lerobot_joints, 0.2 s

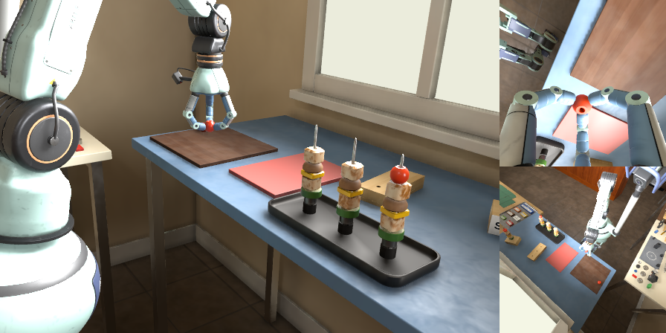R joints -29 7 112 -7 52 23, 353 199 95, 0 0 -100, 99 17 0, 22, tips 0 -20 132, 16 8 132, -16 9 131. Torso joints 190. Base. Camera -32 -816 405, 41 84 -35, 90 -43 3
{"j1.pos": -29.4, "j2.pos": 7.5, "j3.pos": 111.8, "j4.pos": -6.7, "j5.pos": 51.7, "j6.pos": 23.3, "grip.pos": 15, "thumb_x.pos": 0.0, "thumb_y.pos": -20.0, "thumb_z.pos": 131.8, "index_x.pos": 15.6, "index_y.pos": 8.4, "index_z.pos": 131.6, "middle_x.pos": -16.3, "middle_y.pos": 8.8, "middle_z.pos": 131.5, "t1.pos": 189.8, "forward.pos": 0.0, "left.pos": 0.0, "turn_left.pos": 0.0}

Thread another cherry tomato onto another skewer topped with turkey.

{"j1.pos": -23.1, "j2.pos": 4.5, "j3.pos": 111.6, "j4.pos": -5.7, "j5.pos": 54.5, "j6.pos": 16.2, "grip.pos": 5, "thumb_x.pos": 0.0, "thumb_y.pos": -15.2, "thumb_z.pos": 129.3, "index_x.pos": 7.7, "index_y.pos": 4.5, "index_z.pos": 126.7, "middle_x.pos": -8.8, "middle_y.pos": 4.9, "middle_z.pos": 127.4, "t1.pos": 189.8, "forward.pos": 0.0, "left.pos": 0.0, "turn_left.pos": 0.0}
